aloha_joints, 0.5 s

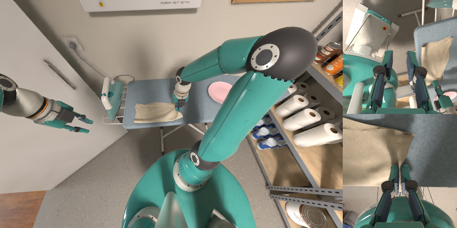R joints 26 -3 134 -22 40 34, 305 -353 927, 6 5 -100, -71 -70 -7, 2. L joints -29 29 82 -9 76 61, 469 17 1080, -2 -17 -99, 50 -86 13, 24. Torso joints 516. Camera 103 -52 1477, 32 -39 -86, -77 -64 0
[-0.501, 0.502, 1.428, -0.153, 1.322, 1.073, 0.25, 0.457, -0.045, 2.338, -0.389, 0.699, 0.601, 0.03, 0.516]

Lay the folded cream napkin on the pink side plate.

[-0.501, 0.501, 1.429, -0.154, 1.321, 1.073, 0.25, 0.466, -0.093, 2.312, -0.359, 0.768, 0.551, 0.00, 0.516]
